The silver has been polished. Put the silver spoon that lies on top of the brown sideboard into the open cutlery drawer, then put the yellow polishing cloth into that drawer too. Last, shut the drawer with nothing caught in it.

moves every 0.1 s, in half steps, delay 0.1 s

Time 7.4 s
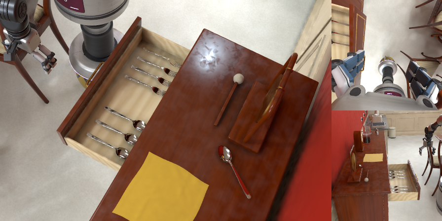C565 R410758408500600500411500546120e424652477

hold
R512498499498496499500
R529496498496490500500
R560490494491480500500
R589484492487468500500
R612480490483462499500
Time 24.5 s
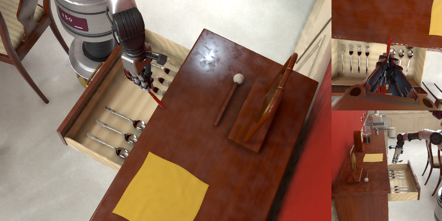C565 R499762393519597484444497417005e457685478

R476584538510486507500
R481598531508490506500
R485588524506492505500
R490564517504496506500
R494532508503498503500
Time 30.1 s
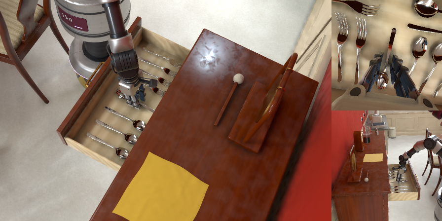C565 R494813402515599492454500411028e461698466

hold
R500484500
R500464500498502499500
R500432500497504497500
R499410497495506496503
R502400486494508495500
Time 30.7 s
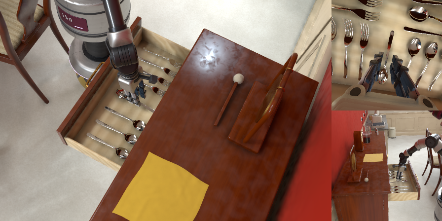C565 R494804402516598490452499412028e460694469

R507400470491510491509
R513408451488514488500
R515412434484520486511
R516418426482522485500
R519420421481522485511
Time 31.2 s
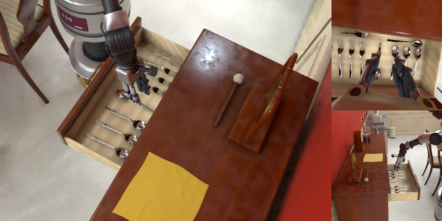C565 R496781391523595478441496419044e456687476

R518430418480522482500
R517440413480524482510
R518452407478526481500
R520462404478526481510
R521476400478526481500
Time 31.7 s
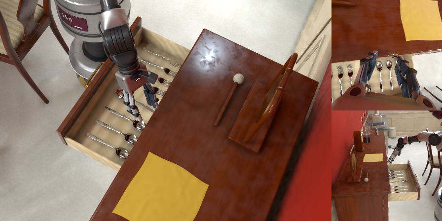C565 R500765370530586458425493434059e455689473

R521484395476526480510
R520496393476526480500
R520500388474528479509
R520504388474528479500
R521504395476526480505
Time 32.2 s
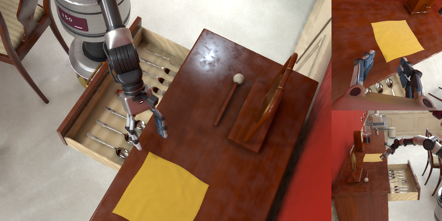C565 R505763344530570436411496454077e459701463

R517504420481520485500
R512504444485514489500
R506502472492508494500
hold
hold
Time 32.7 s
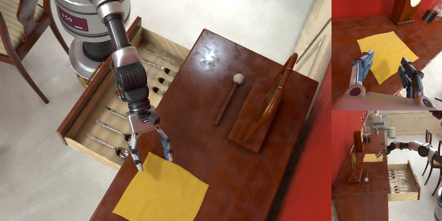C565 R508763329528559424406501466080e463718454

R500500500
hold
hold
R499508497
R501518494
R501536487502500501500
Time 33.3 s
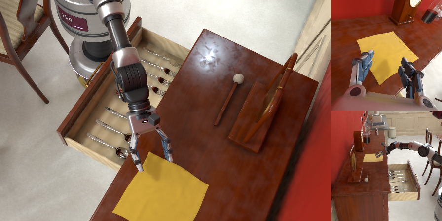C565 R508764328528559424406500466080e463718454

R502546486
R500546489502500501500
R501534494
R501520498
R500514500
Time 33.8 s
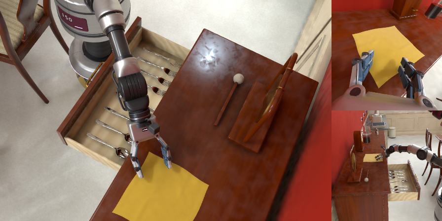C565 R509773326527560425406500466080e464726451

hold
hold
R499508502502502501490
R498506504502502501490
R498506504502500501490
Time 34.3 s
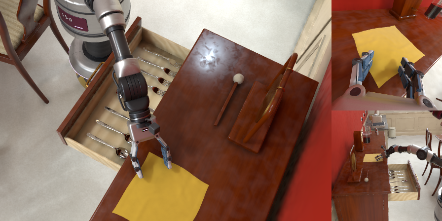C565 R509773326527560424406500467078e464726451

R499508502502500501490
R500508500502500501490
R500510500502500501490
R500510500502500501490
R500510500502500501490
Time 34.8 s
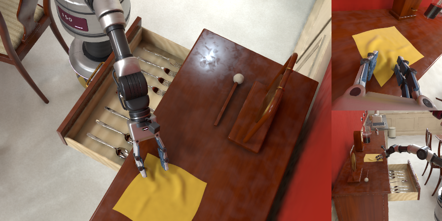C565 R508773326527560424406500467056e464725452

R500512500502500501490
R500512500502500501490
R500512500502500501490
R500512500502500501490
R500512500502500501490
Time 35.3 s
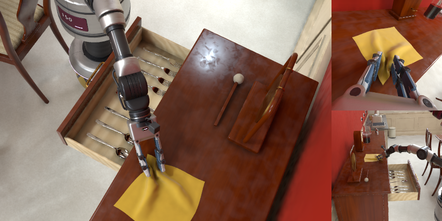C565 R508773326527559424406500467034e464725452

R500512500502500501490
R499512502502500501490
R499512502502500501490
R499512502502500501491
R500510500502500501494
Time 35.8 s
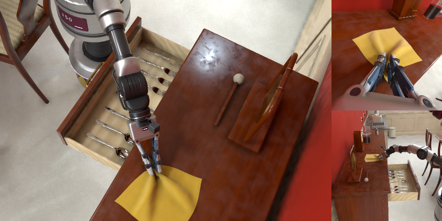C565 R508773326527559424406500467011e464725452

R500510500504500502495
hold
hold
hold
hold
R499500508
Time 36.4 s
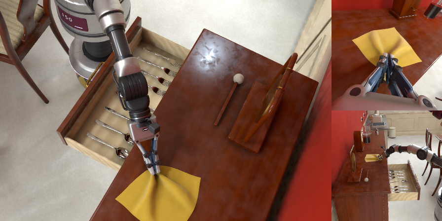C565 R508773326526560424406500467003e464726452

R494490517504498502500
R490466533507496503500
R481442546509496504500
R477430560513494506500
R475430565516494507500
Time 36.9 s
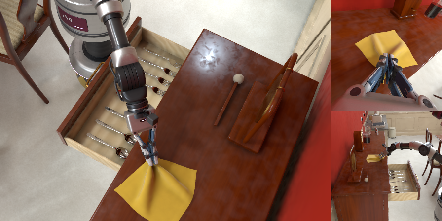C565 R506766333527564428406499465003e462715455

R474430572518492508500
R472428575519490511500
R470426581521490512500
R470430581523490513500
R470440581524490511500
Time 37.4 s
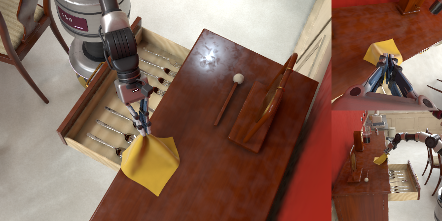C565 R499748351526576440409497458003e457696467

R468448584525490513500
R466468590525490513500
R466486594525488513500
R464506598525488512500
R463516595525488512500
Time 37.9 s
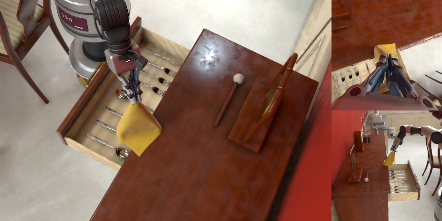C565 R491739373522588458414497449003e453684477

R472520575521492512500
R480514553514494508500
R492508527
R495504511504498502500
hold
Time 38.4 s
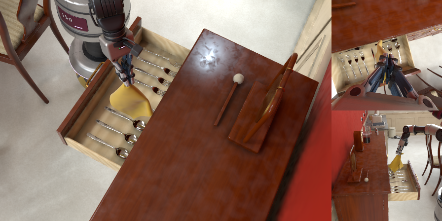C565 R485743387518594470417498444003e450678485

R501500498502500501500
hold
hold
hold
hold
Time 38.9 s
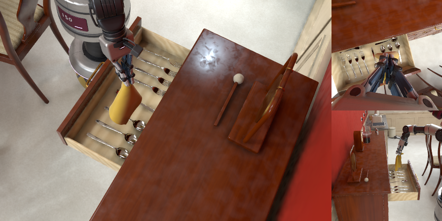C565 R485743387518594470417498444003e450679484

hold
hold
hold
hold
R501516503502500501500
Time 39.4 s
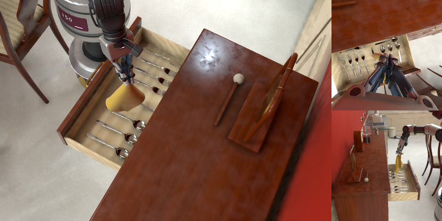C565 R485743387518594470417498444003e450679484

R503534503504498502500
R504564506505498502500
R503584508507496503500
R504598511509496504500
R504600511509496504500
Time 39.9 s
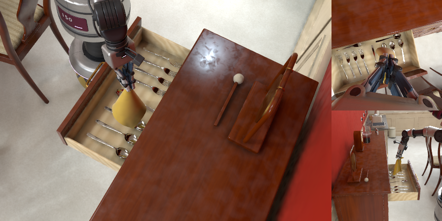C565 R486756388516595475418499443003e451680482

R506600511508496506500
R505596513508496506500
R509592519507496503500
R511586525505496502500
R516576533504498502500
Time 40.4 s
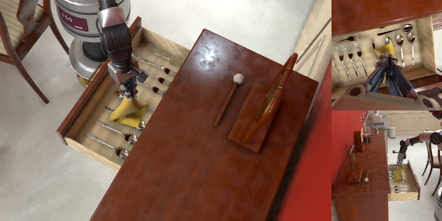C565 R488780392513597482420500440003e454686476

R519566540
R521560545
R522556548
R524554548
R523554550
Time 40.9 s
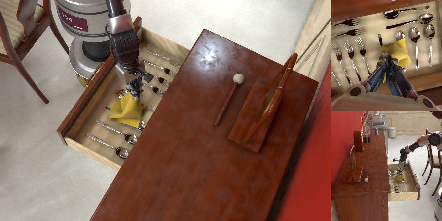C565 R493796402513598483420500440003e458687476

R523554550
R522552548
R518540537
R511526525502500501535
R506512511
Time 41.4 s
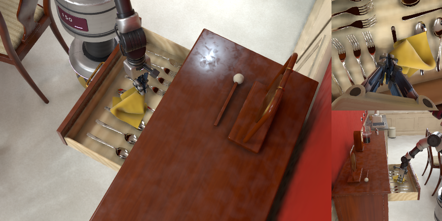C565 R498807413513598483420500440003e463688477

R502506505
hold
hold
hold
hold
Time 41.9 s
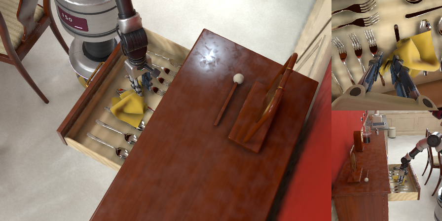C565 R498809414512598484420500440035e464689477

hold
hold
hold
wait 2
R499482502500498500500
R497458503500496500500
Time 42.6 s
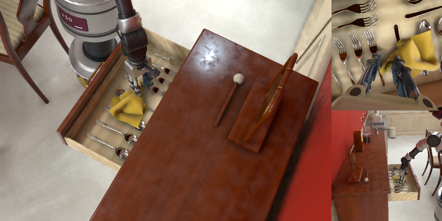C565 R498809414512598484420500440038e463689477

R496424505500494500500
R492400507500492500500
R487390509500490500500
R477396512500488500500
R460416515500486500500
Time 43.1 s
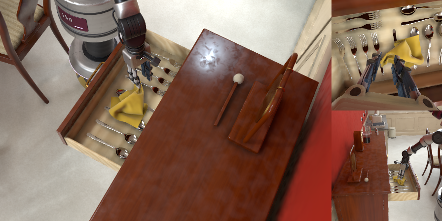C565 R497790415513598484424500435038e458680486

R440438517500484500500
R413464522502482501500
R397484524502480501500
R387496526502478501500
R384498524500476500500
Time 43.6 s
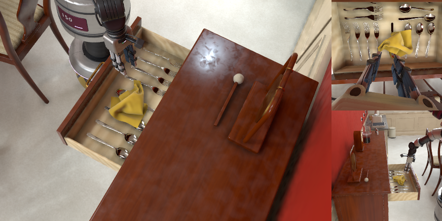C565 R480776420516598486434500425038e447672496

R381500525500476500500
R385506525500478500500
R397520524501482503500
R414540520501484503500
R435568517501490503500
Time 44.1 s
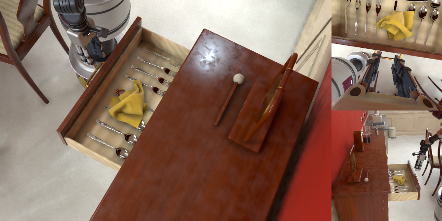C565 R452777426519598489449500414038e437669501

R455590512499494502500
R474604510
R486604507
R497578503
R503546499
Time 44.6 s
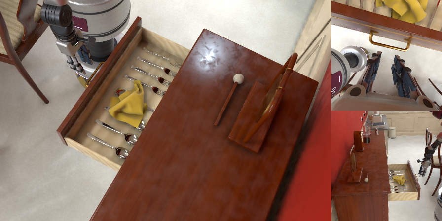C565 R442799429519598490454500411038e433674490

R505518498
hold
hold
hold
R508500497
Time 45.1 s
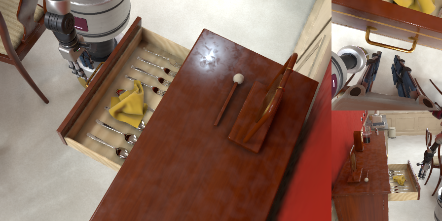C565 R442805429518598490454500411038e433677485

R517500492
R532500484
R547500475
R564500465
R582500454
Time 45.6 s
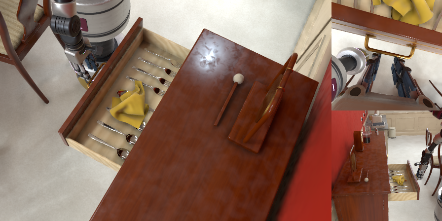C565 R449805425518598490454500411038e436678484

R593500450
R596500449
R596500449
R596500449
R596500449
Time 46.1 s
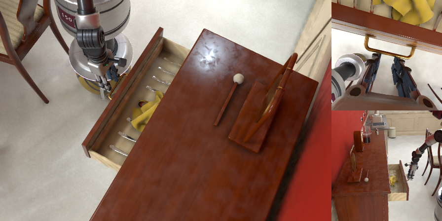C565 R470805414518598491454500411038e446683477

R594500448
R594500448
R596500449
R596500449
R593498450
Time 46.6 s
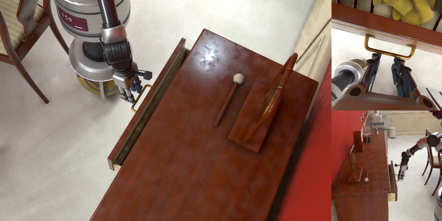C565 R492805403518598491454500411038e457691471

R575498460
R555498470
R539498478
R532498482
R527498484
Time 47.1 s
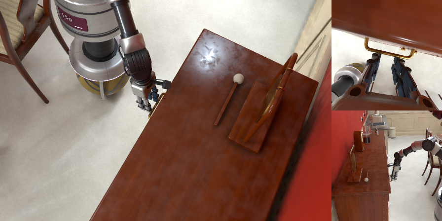C565 R506805395518598491454500411038e465700466

R521498488
hold
hold
hold
R498498499
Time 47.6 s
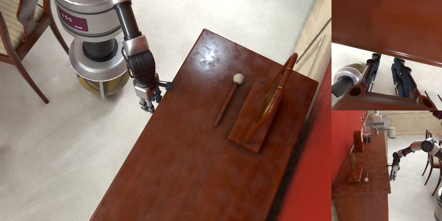C565 R508805394517598491455500411038e467702465

R484496506499502497540
R458488520501502498540
R434480534500502500540
R425462540500500500540
R425448540500500500540
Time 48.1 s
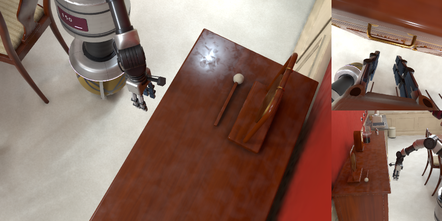C565 R499802398518598490454500411053e462697468

R425438539500500500540
R428438538502500501540
R445450530502500501540
R462466520502500501537
R480484511
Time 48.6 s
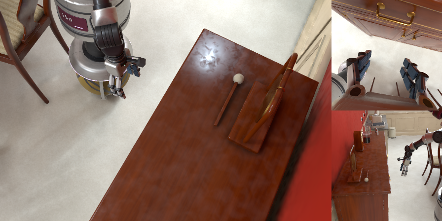C565 R483788407519598490454500411096e452683479

R492494503
hold
hold
hold
hold
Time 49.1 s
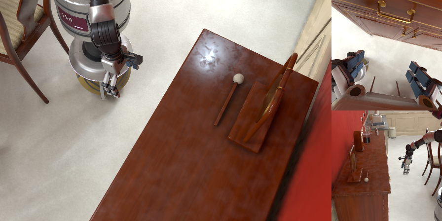C565 R482787408519598491454500411120e450681481

hold
hold
hold
hold
hold
